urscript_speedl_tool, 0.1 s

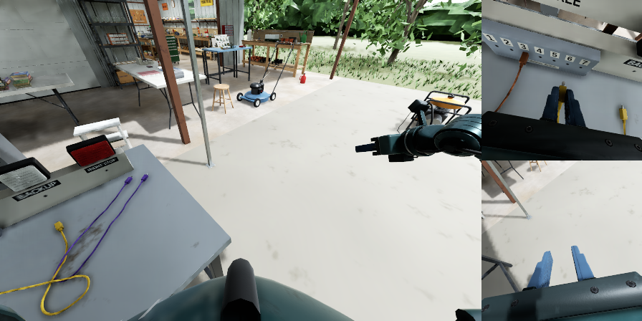R 391 296 413, -10 67 74, 99 0 14, 34. L -676 369 111, -46 77 44, 69 0 72, 12. Base. Head 0 40. Camera 473, 0 64 77, 100 0 0

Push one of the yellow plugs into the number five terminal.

speedl(in_tool([0.000, 0.000, 0.000, 0.00, 0.00, 0.00]), a=5) # right
rq_move(177) # right
speedl(in_tool([0.019, -0.062, 0.183, 0.00, 0.00, 0.00]), a=5) # left
rq_move(255) # left
set_base([0.000, 0.000, 0.00])
set_head([0.00, 0.00])
